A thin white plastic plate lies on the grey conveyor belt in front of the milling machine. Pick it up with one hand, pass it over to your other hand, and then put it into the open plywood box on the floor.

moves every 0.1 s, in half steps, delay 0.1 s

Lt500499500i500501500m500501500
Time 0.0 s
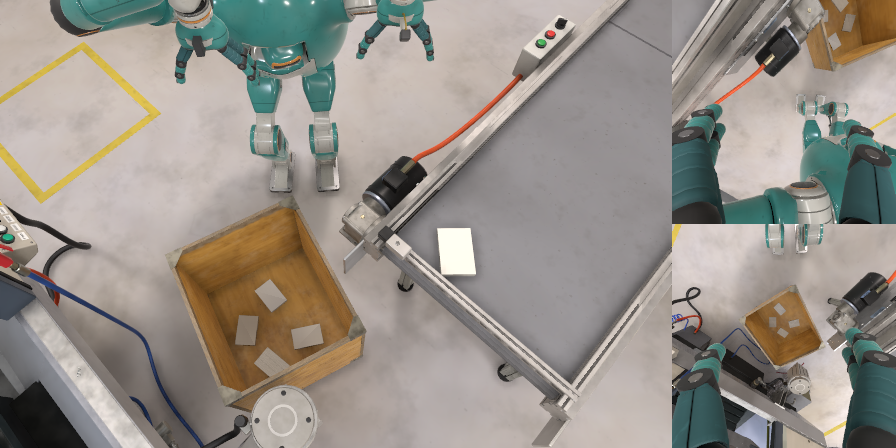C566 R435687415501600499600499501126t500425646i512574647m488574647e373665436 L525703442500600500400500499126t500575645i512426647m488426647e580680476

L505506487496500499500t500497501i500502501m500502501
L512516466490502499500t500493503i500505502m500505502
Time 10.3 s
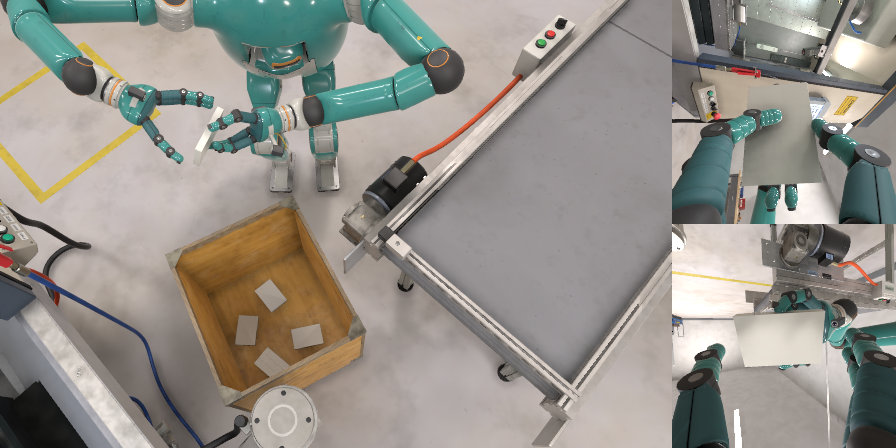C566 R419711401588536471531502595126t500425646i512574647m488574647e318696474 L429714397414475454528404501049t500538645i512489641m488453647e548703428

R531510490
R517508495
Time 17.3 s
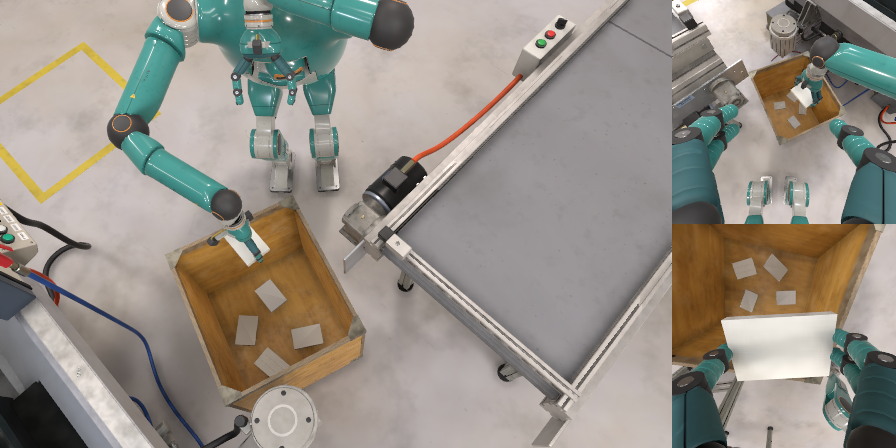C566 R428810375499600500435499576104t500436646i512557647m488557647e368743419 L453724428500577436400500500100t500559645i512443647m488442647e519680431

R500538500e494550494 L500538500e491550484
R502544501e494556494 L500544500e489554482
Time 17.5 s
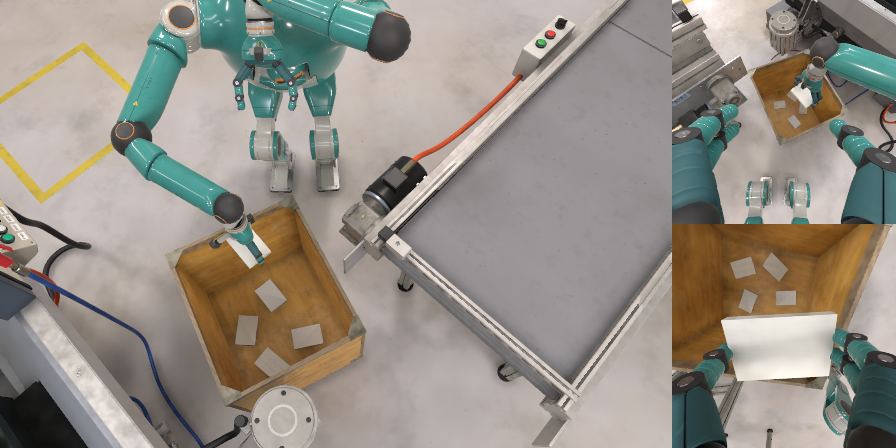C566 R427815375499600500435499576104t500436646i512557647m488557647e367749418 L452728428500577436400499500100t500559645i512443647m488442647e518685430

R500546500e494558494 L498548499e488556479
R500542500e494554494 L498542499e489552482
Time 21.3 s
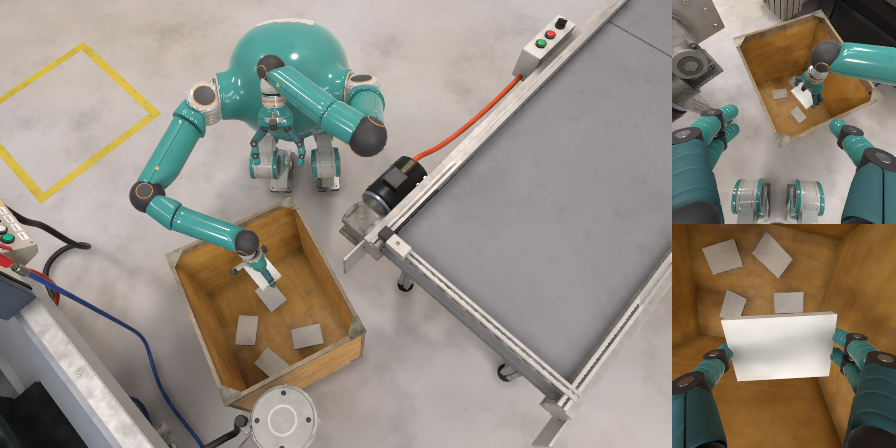C566 R428867375500600500435500576104t500436646i512557647m488557647e361791404 L452781424500579439400500499100t500559645i512443647m488442647e510741414

Re515448494
Re518448496
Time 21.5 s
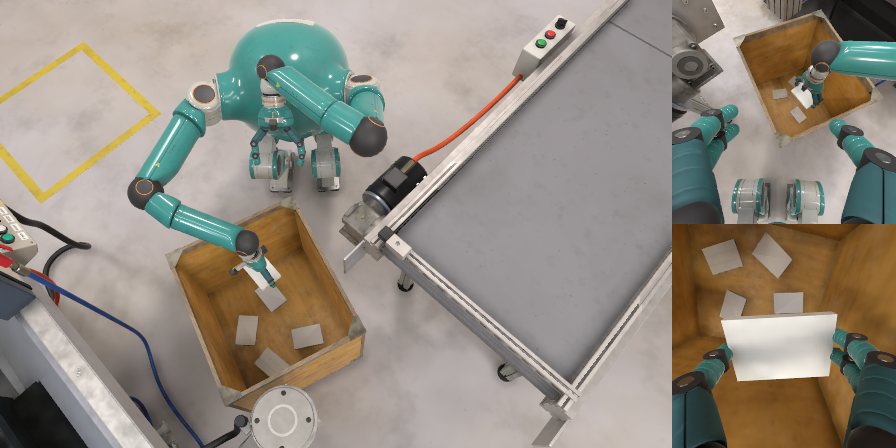C566 R428867375500600500435500576104t500436646i512557647m488557647e363785404 L452781424500579438400500499100t500559645i512443647m488442647e510741414

Re521450495
hold
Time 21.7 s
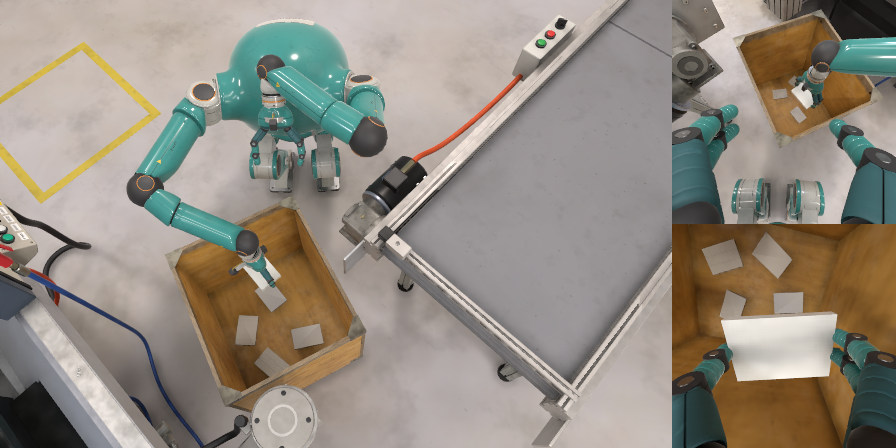C566 R428867375500600500435500576104t500436646i512557647m488557647e365779403 L452781424500579438400500499100t500559645i512443647m488442647e510740414

hold
R498500499 L500500500
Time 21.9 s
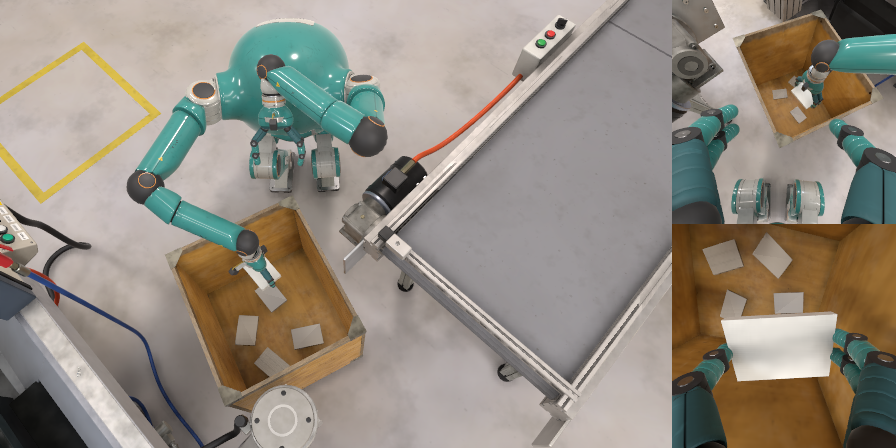C566 R428867375500600500435500576104t500436646i512557647m488557647e366779403 L452781424500579438400500499100t500559645i512443647m488442647e510740414

hold
hold
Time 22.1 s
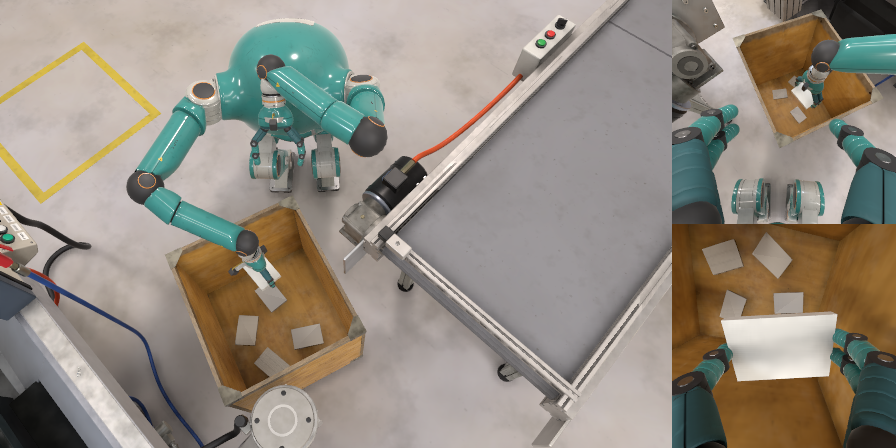C566 R427867375500600500435500576104t500436646i512557647m488557647e365779403 L452781424500579439400500499100t500559645i512443647m488442647e510740414

R500500500
R503512499500502500500
R503538497500504500500e518512491
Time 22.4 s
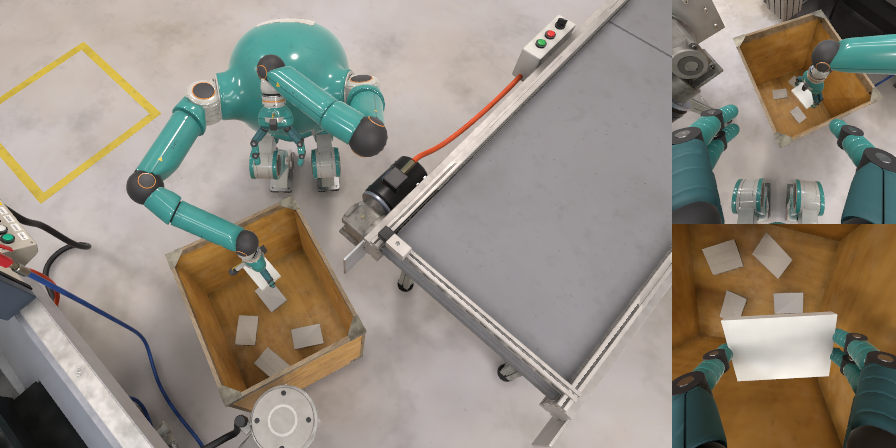C566 R428868375500600500435500576104t500436646i512557647m488557647e366779403 L452781424500579438400500499100t500559645i512443647m488442647e510740414

R504576495500508500500e530524487
R504610495500510500500t500531501i500473500m500474500e542544483
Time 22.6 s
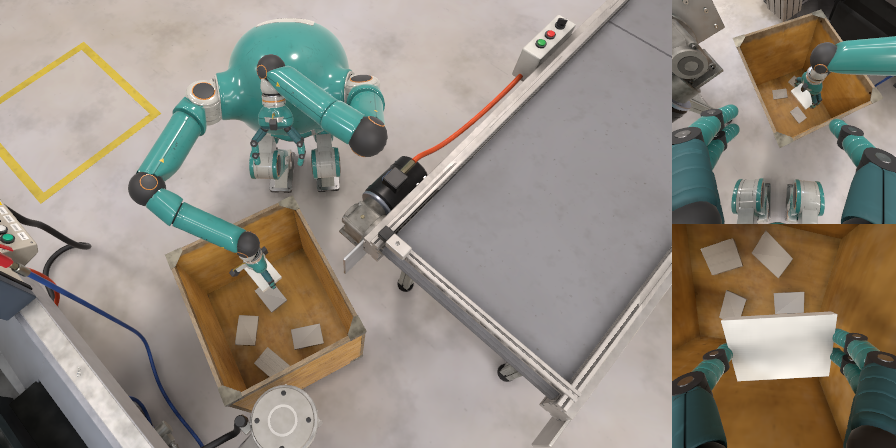C566 R428873375500600500436500577104t500436646i512557647m488557647e369782402 L452781424500579438400500499100t500559645i512443647m488442647e510740414

R501640496500512500500e550564484
R498654499500512500500e560574487
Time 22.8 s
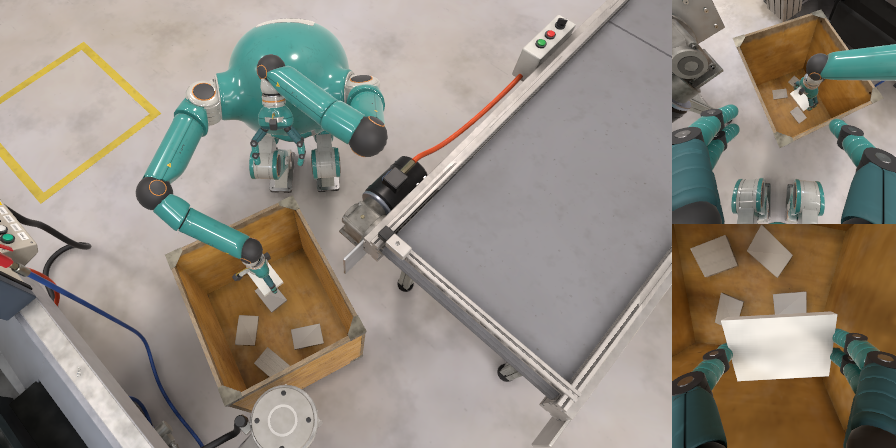C566 R429891374500600501441499581104t500436646i512557647m488557647e375789400 L452781424500579438400500499100t500559645i512443647m488442647e510740414

R493654502498512499500e562582492
R492646504498510499500e564584499
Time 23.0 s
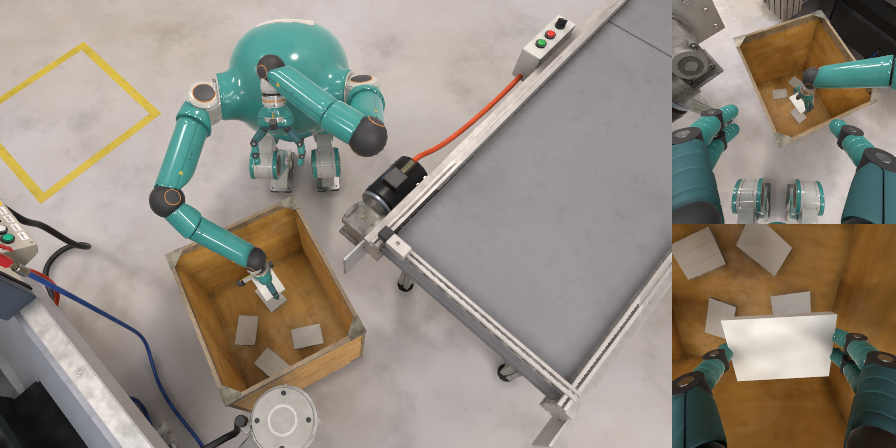C566 R428904374500600501444499583104t500436646i512557647m488557647e381798399 L452781424500579438400500499100t500559645i512443647m488442647e510740414

R492634506498506499500e561584506
R494616506e548582515
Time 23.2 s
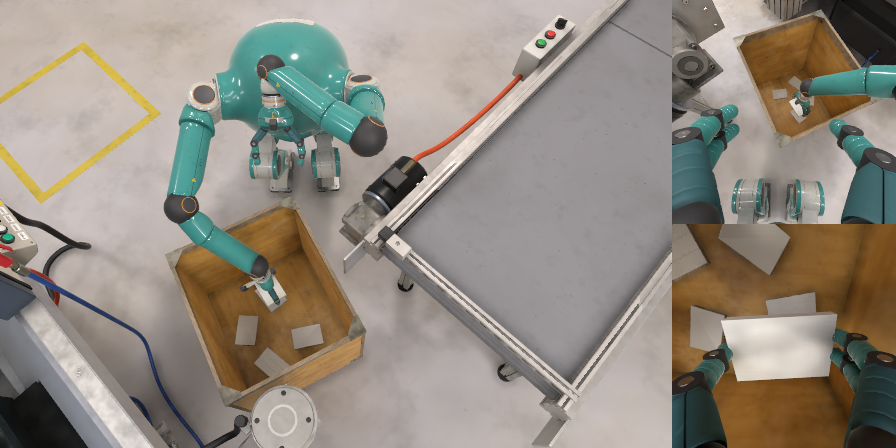C566 R427920375500600501446499584104t500436646i512557647m488557647e388807400 L452781424500579439400500499100t500559645i512443647m488442647e510740414

R496598505e538580519
R501580504e535570521
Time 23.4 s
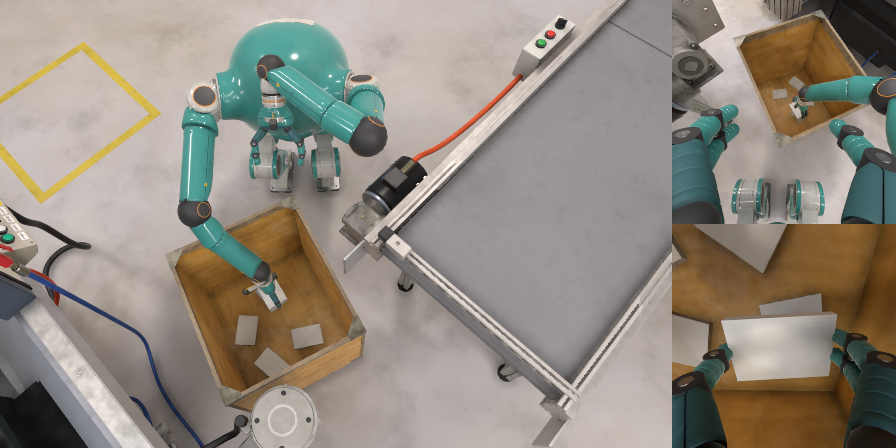C566 R427932375500600501447499585104t500436646i512557647m488557647e392816402 L452781424500579438400500499100t500559645i512443647m488442647e510740414

R503562503e531554521
R504546501e523544519
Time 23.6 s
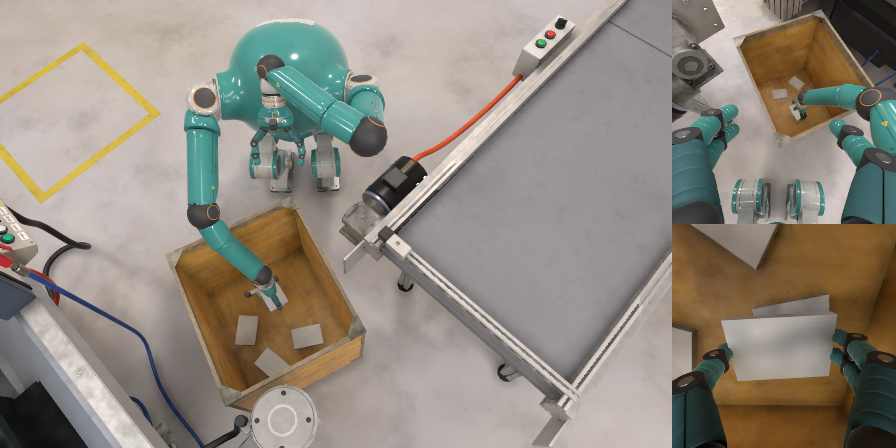C566 R427942376500600501447499585104t500436646i512557647m488557647e395822404 L452781424500579438400500499100t500559645i512443647m488442647e510740414

R504532501498498499500e516530514
R504518501
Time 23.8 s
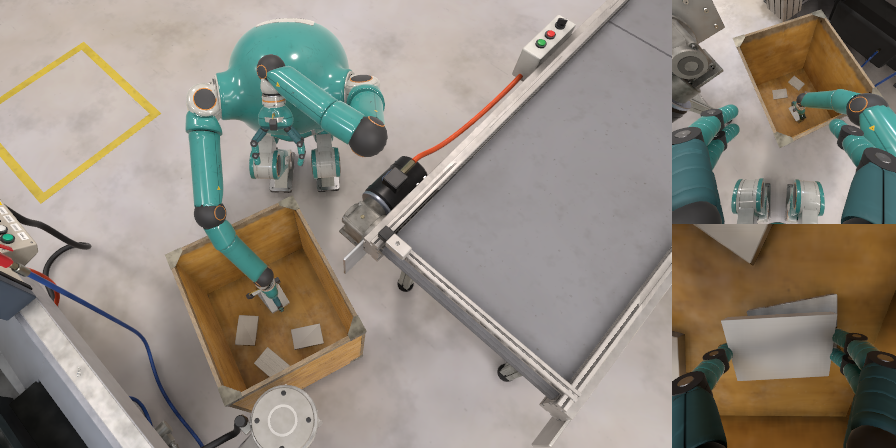C566 R427945376500600501447500585104t500436646i512557647m488557647e397826406 L452781424500579438400500499100t500559645i512443647m488442647e510740414

hold
R500500500
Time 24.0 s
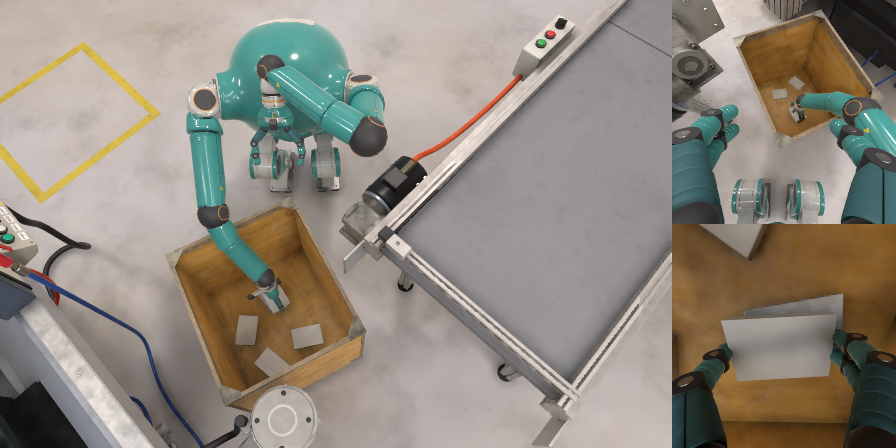C566 R428947376500600500446500584104t500436646i512557647m488557647e398827407 L452781424500579438400500499100t500559645i512443647m488442647e510740414

hold
hold
R500500500
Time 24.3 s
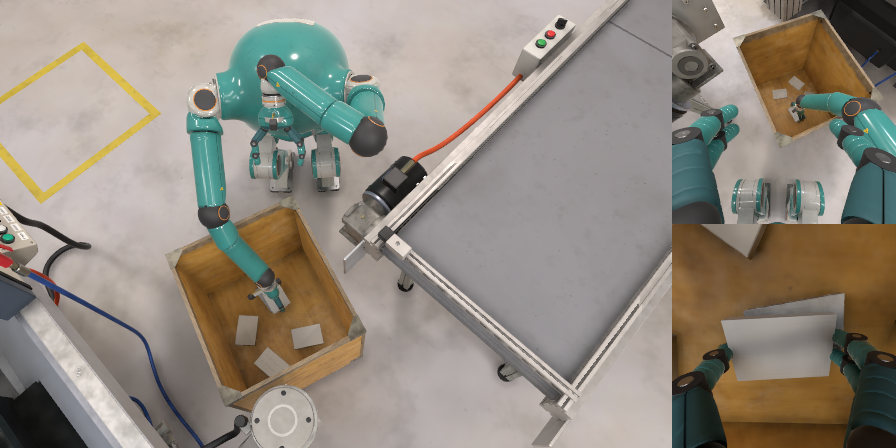C566 R427947376500600500446500584104t500436646i512557647m488557647e398827407 L452781424500579438400500499100t500559645i512443647m488442647e510740414

R500504500
R502508501
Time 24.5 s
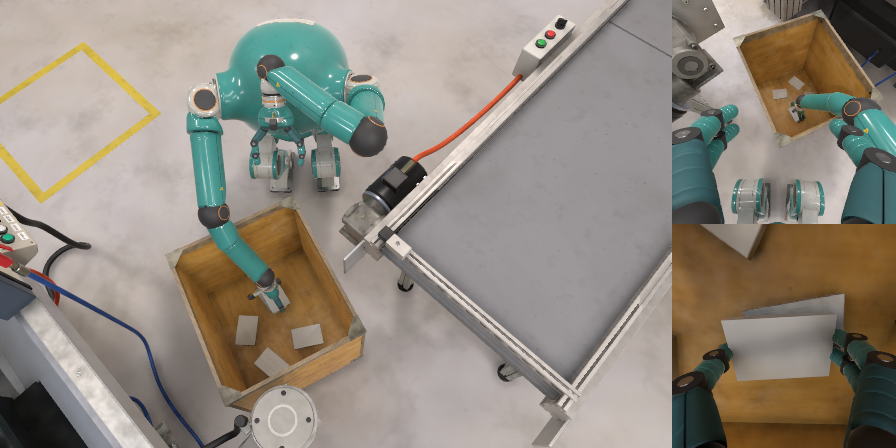C566 R427947376500600500446500584104t500436646i512557647m488557647e398828407 L452781424500579438400500499100t500559645i512443647m488442647e510740414

R500510500e497520508
R500510500e495522509
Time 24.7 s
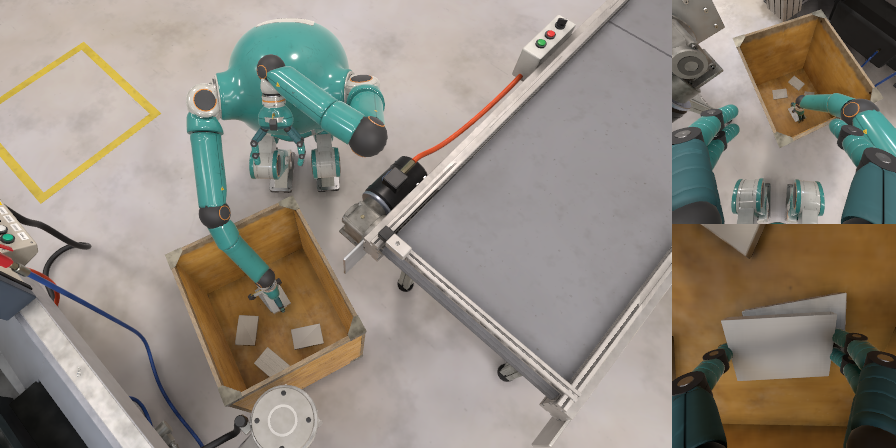C566 R428948376500600500446500584104t500436646i512557647m488557647e398829408 L452781424500579438400500499100t500559645i512443647m488442647e510740414

R500498500e503494497
Re504496495
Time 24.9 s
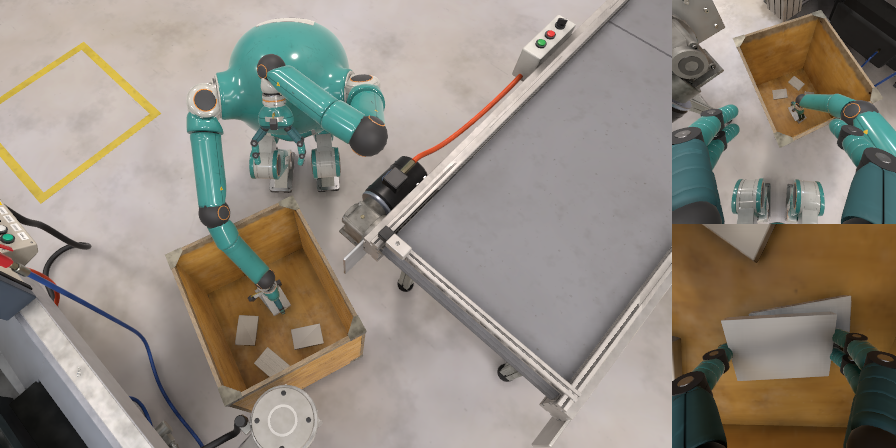C566 R428948376500600500446500584104t500436646i512557647m488557647e398829408 L453781424500579438400500499100t500559645i512443647m488442647e510740414

hold
hold
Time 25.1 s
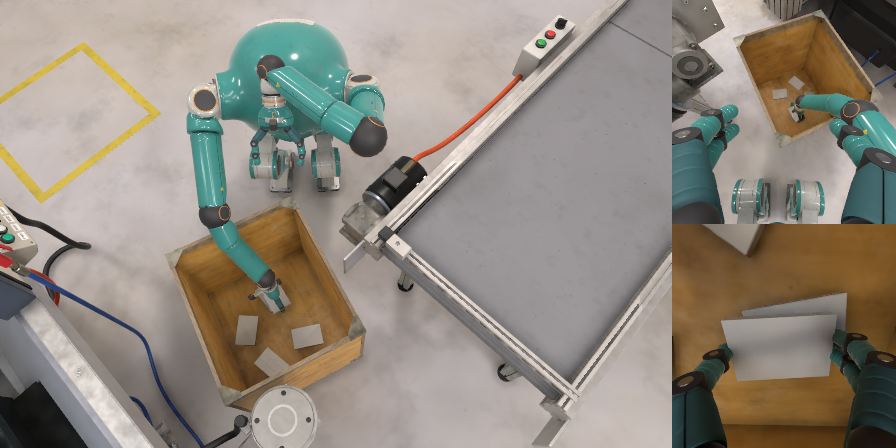C566 R428948376500600500446500584104t500436646i512557647m488557647e398829408 L452781424500579438400500499100t500559645i512443647m488442647e510740414

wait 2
R498500499t500521502i500481501m500481501
R498500499500502500500t500506501i500495501m500495501
Rt500499500i500501500m500501500
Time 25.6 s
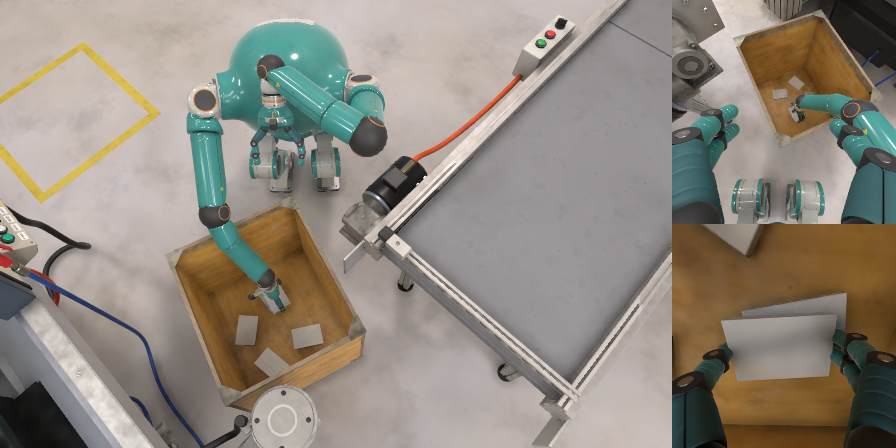C566 R427948376500600500447500585105t500435645i512557647m488557647e398829408 L452781424500579438400500499100t500559645i512443647m488442647e510740414

R500498500500498500500t500498500i500502500m500502500e491504501
R500486500t500497500i500503500m500503500e480496495
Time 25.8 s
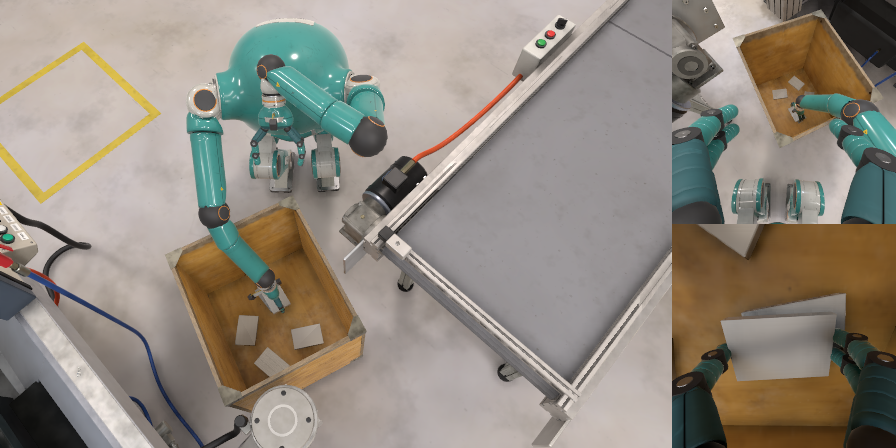C566 R427948376500600500447500585108t500434645i512559647m488559647e397829408 L452781424500579438400500499100t500559645i512443647m488442647e510740414

R499472502500500500500t500497500i500505500m500505500e472480488
R500458500t500494500i500510500m500510500e472466482
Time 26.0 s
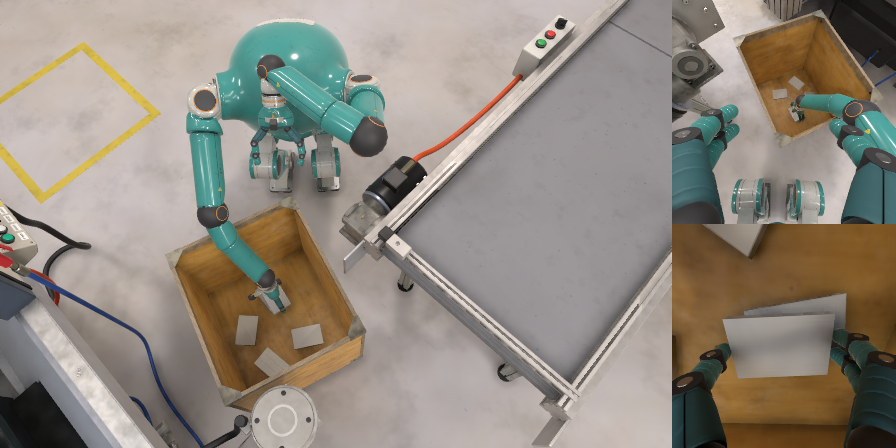C566 R427946376500600500446500584111t500432645i512560647m488560647e394827406 L452781424500579438400500499100t500559645i512443647m488442647e510740414

R502450501t500496500e472458482
R500436500t500499500
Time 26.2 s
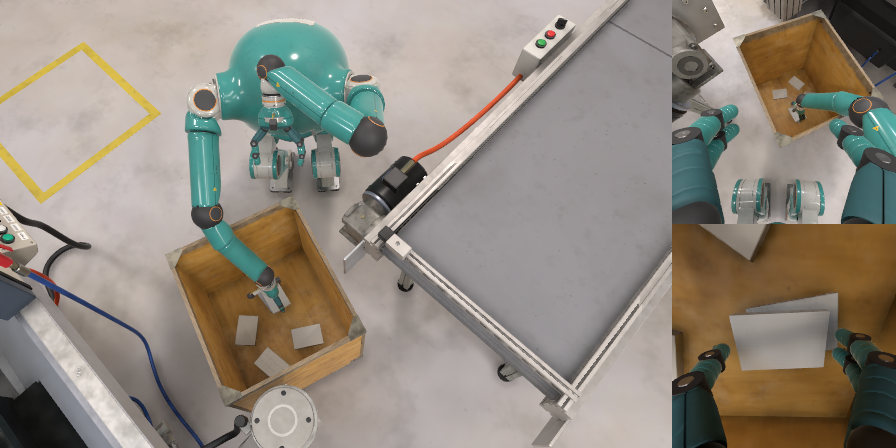C566 R427941376500600500446500584121t500428645i512567647m488567647e391822404 L452781424500579439400500499100t500559645i512443647m488442647e510740414

R500422500
R501410498
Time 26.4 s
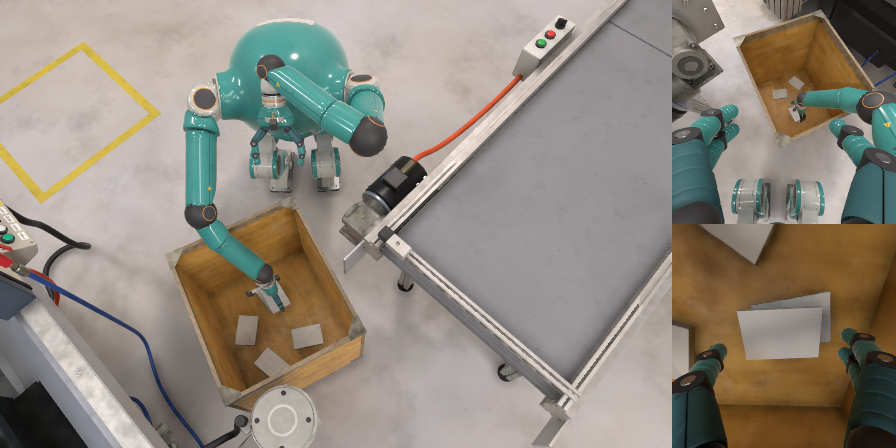C566 R427933376500600500446500584124t500428645i512570647m488570647e388815402 L452781424500579438400500499100t500559645i512443647m488442647e510740414

R500402500e471416481
R500398500e476414485
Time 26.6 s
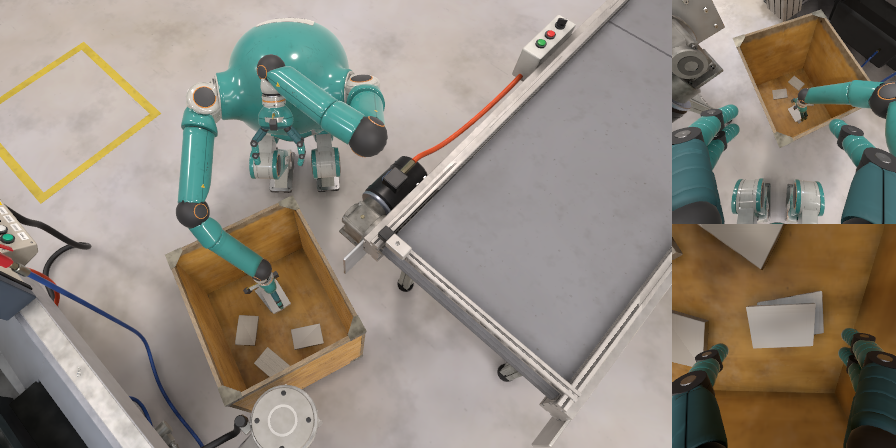C566 R428920376500600499446501584124t500429645i512570647m488570647e384806400 L452781424500579438400500499100t500559645i512443647m488442647e510740414

R500398500e475418491
R500400500e475422498
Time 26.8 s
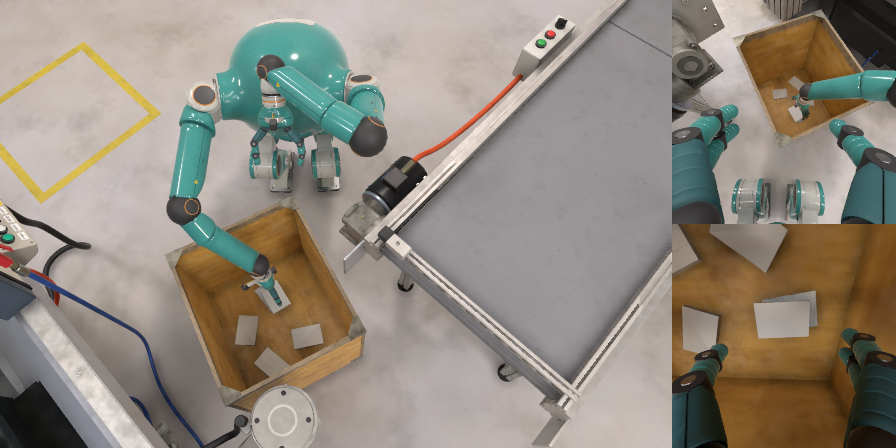C566 R428912376500600499446501584124t500429645i512570647m488570647e381796399 L452781424500579439400500499100t500559645i512443647m488442647e510740414

R500398500
R500398500
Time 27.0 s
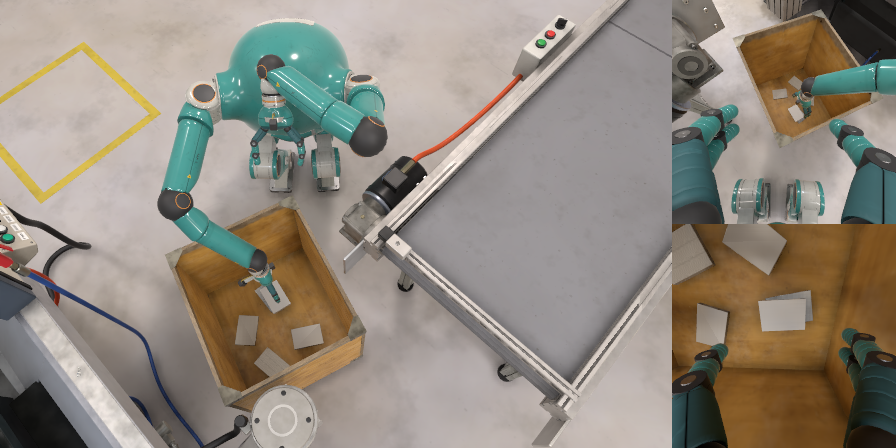C566 R428900376500600499446501584124t500429645i512570647m488570647e378788399 L452781424500579439400500499100t500559645i512443647m488442647e510740414

R500400500
R502398501e479434512 Le502500501
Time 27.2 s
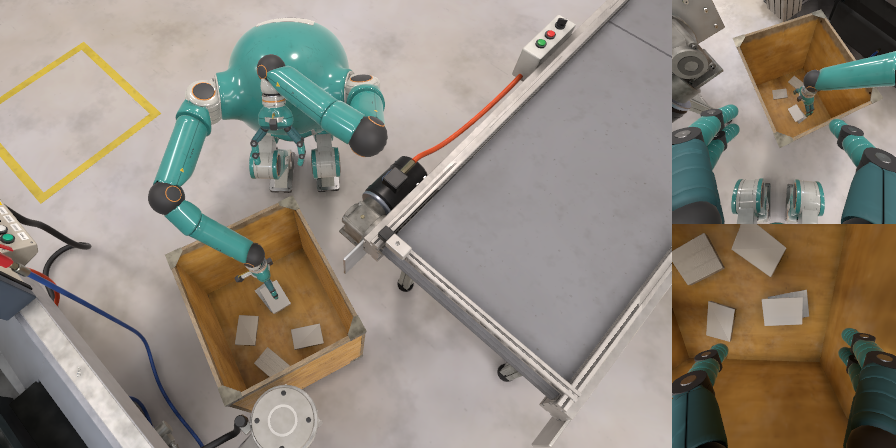C566 R428889376500600499446501584124t500429645i512570647m488570647e375781400 L452781424500579439400500499100t500559645i512443647m488442647e510740414

R502400501
R503398499e466456518
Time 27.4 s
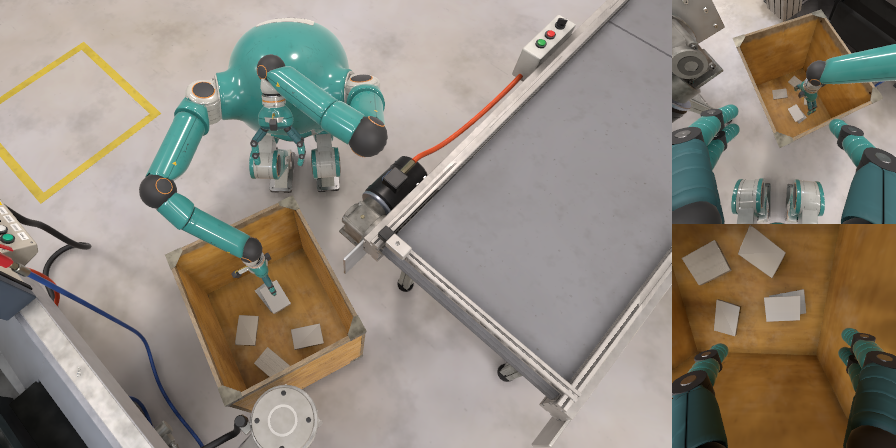C566 R428878376500600499446501584124t500429645i512570647m488570647e372774402 L452781424500579438400500499100t500559645i512443647m488442647e510740414

R501398498
R500398500e473464518
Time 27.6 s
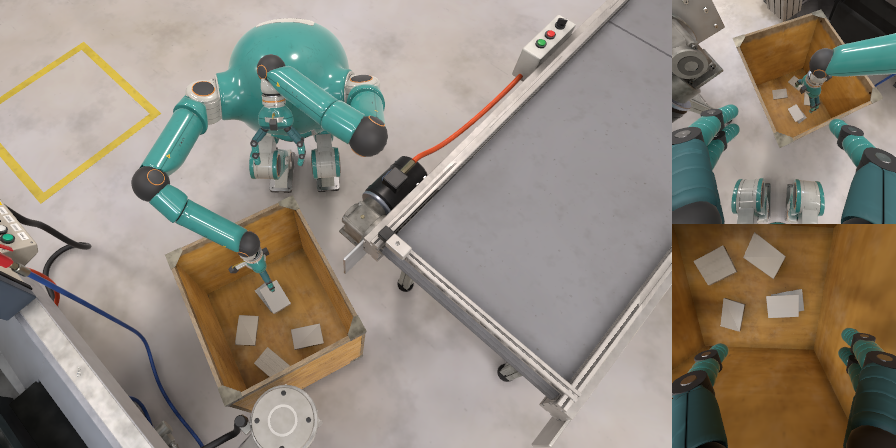C566 R428867376500600499446501584124t500429645i512570647m488570647e368770404 L452781424500579438400500499100t500559645i512443647m488442647e510740414

R502398501e473476516
R503406499e474486514
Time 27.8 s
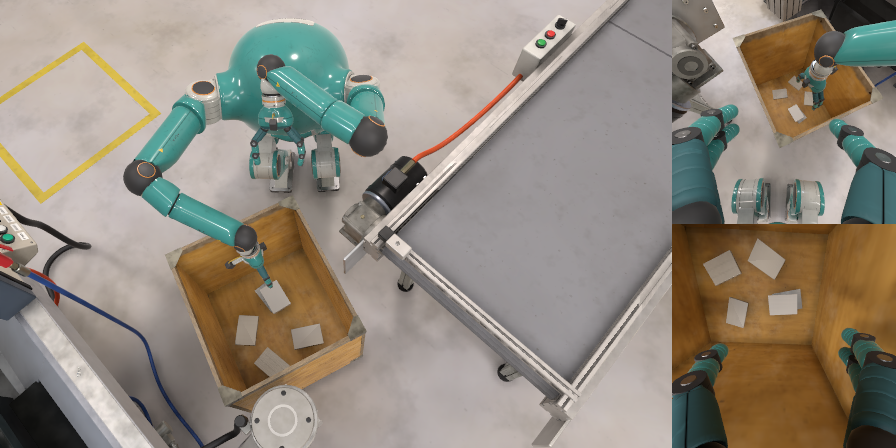C566 R428855376500600499446501584124t500429645i512570647m488570647e365766406 L453781424500579438400500499100t500559645i512443647m488442647e510740414

R501414498e479490512
R501426498e482496509
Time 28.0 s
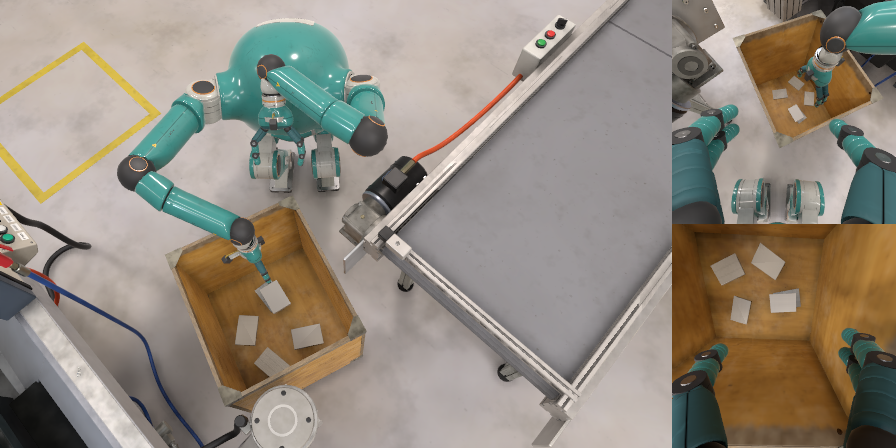C566 R428845376500600500446500584124t500429645i512570647m488570647e363765407 L452781424500579438400500499100t500559645i512443647m488442647e510740414

R500440500
R500468500
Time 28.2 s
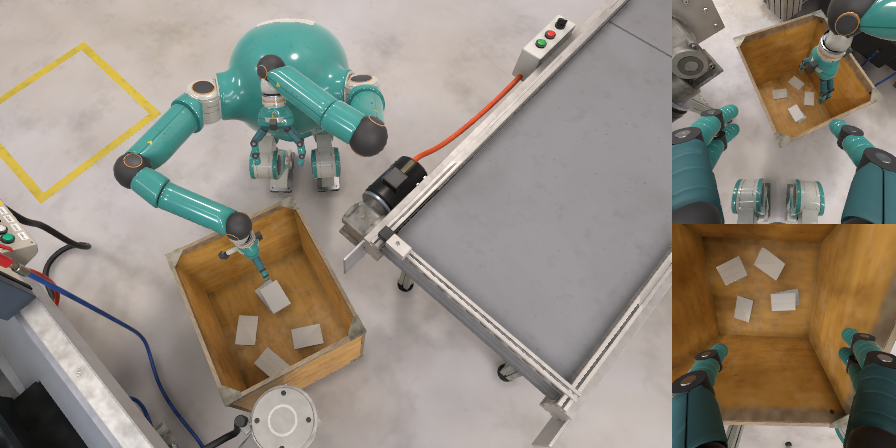C566 R428836376500600500446500584124t500429645i512570647m488570647e362765408 L452781424500579438400500499100t500559645i512443647m488442647e510740414

hold
hold
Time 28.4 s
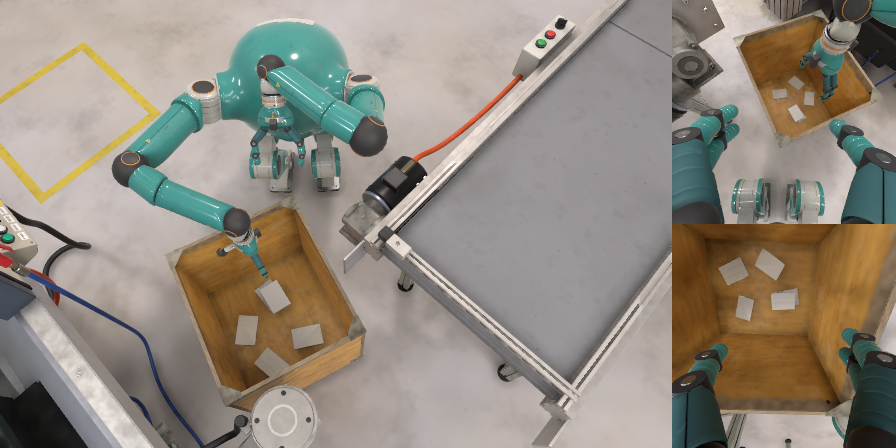C566 R428835376500600500446500584124t500429645i512570647m488570647e361764408 L452781424500579438400500499100t500559645i512443647m488442647e510740414

hold
hold
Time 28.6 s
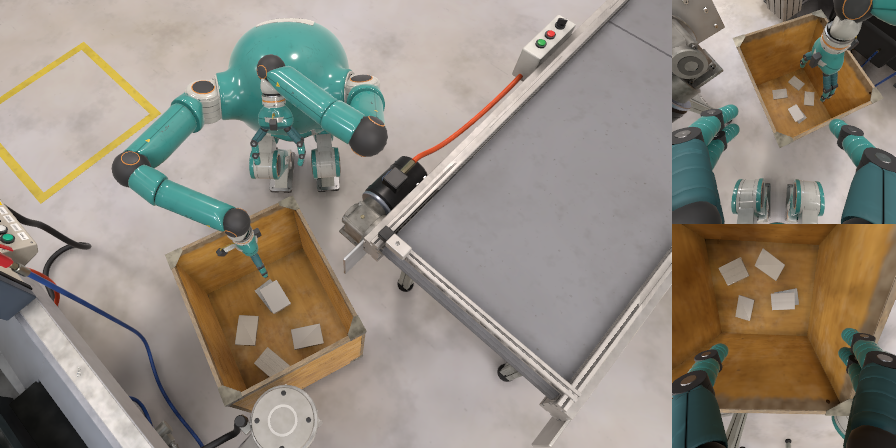C566 R428835376500600500446500584124t500429645i512570647m488570647e362764408 L452781424500579438400500499100t500559645i512443647m488442647e510740414

hold
hold
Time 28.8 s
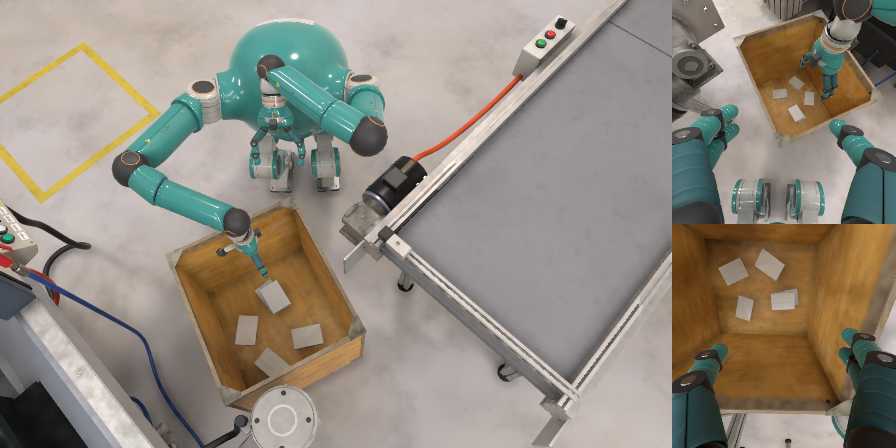C566 R428835376500600500446500584124t500429645i512570647m488570647e362764408 L452781424500579438400500499100t500559645i512443647m488442647e510740414

hold
hold
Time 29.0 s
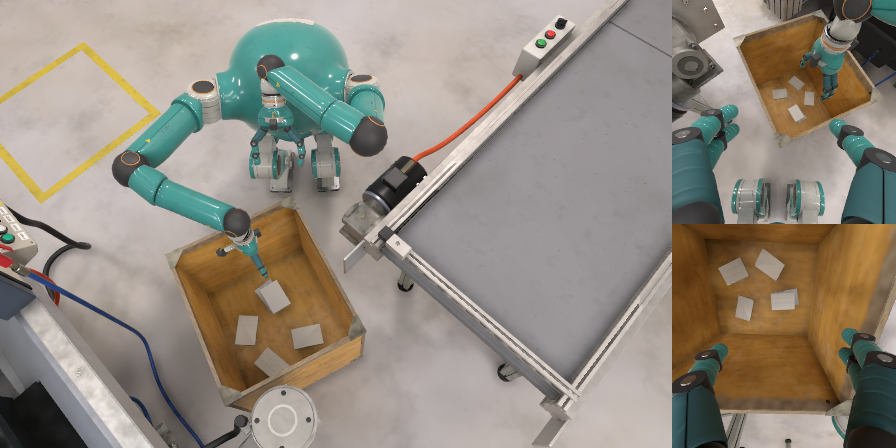C566 R428835376500600500446500584124t500429645i512570647m488570647e362764408 L452781424500579438400500499100t500559645i512443647m488442647e510740414

hold
hold
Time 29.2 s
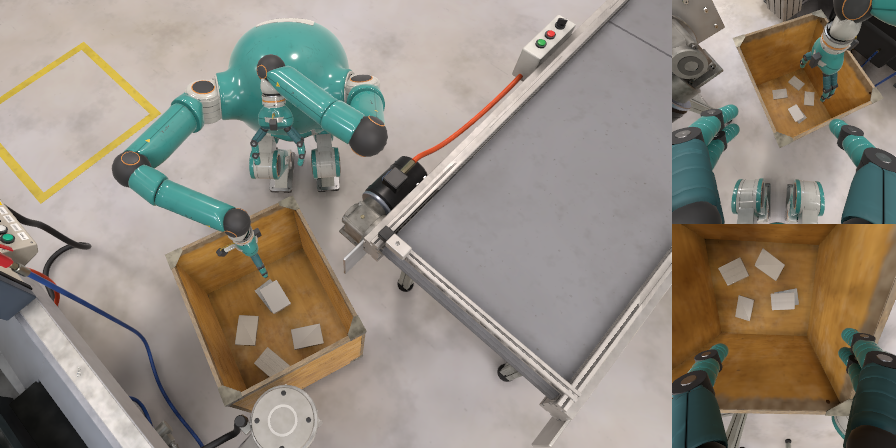C566 R428835376500600500446500584124t500429645i512570647m488570647e362764408 L452781424500579438400500499100t500559645i512443647m488442647e510740414

done
